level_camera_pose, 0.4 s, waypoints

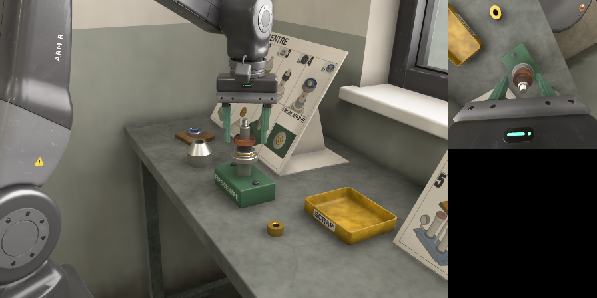R 43 302 775, 0 100 0, -100 0 5, 60. Base. Camera 425, 0 39 92, 100 0 0
R511576444500600500400500505060 B500500500

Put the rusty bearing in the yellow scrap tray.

R510576444500600500400500505020
